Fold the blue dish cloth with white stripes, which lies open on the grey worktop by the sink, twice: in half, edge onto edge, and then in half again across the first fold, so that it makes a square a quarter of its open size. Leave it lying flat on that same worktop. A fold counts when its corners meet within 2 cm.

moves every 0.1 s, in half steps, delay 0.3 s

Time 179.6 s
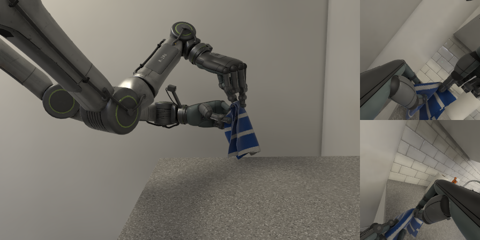C512 R540534461526596494573476436000t517546649i520563650m508554574r488551566l474550560e459528419 L538548474551515416414513450003t518462648i519435650m507448589r488453579l475453571e409529479

Lt500495500
Lt500493500
Lt500493499
Lt500496499i500501500
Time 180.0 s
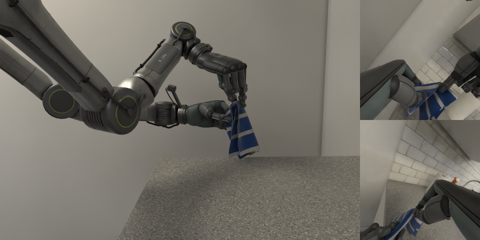C512 R540534461526596494573476436000t517546649i520563650m508554574r488551566l474550560e459528419 L538548474551515416414513450000t518459649i520439649m507448589r488453579l475453571e409529479

Lt501487496i501511497m500500498r500499498l500500498
Lt502479492i503520492m500500496r500500496l501500497
Lt503473489i505526488
Lm500500496r500500496l501499497
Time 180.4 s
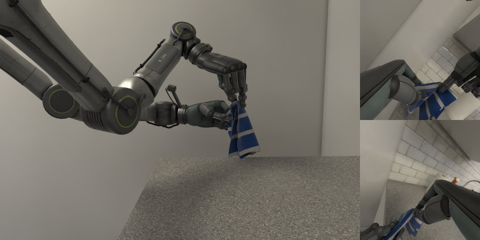C512 R540534461526596494573476436000t517546649i520563650m508554574r488551566l474550560e459528419 L538548474551515416414513450000t518456649i520437650m507448589r488453579l475453571e409529479

Li505525489m500500496r500500496l501499497
Lm500500496l501500497
Lm500500496r500499497l500500497
Lm500500496r500499497l500500497
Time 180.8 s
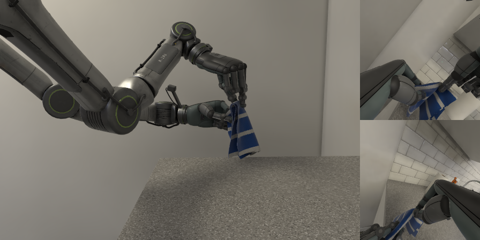C512 R540534461526596494573476436000t517546649i520563650m508554574r488551566l474550560e459528419 L538548474551515416414513450000t518455648i520438650m507448583r488452574l475453567e409529479

Lr500499497
Lm500500497r499499497l500499498
Lm500499497l500499498
Lr500499498
